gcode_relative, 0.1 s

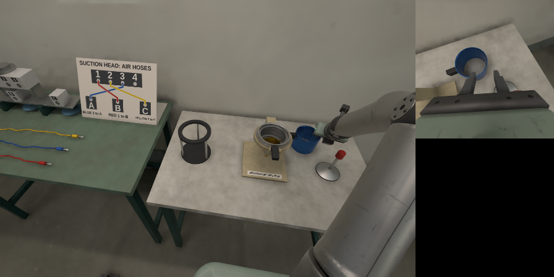R 668 -235 898, 61 -19 -77, -27 -96 2, 40. Base. Camera 11 162 1506, 68 11 -73, 16 -99 0

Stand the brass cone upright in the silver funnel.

G91 G1 X-2.4 Y6.0 Z10.6 A0.1 B1.5 C0.7 S40.3
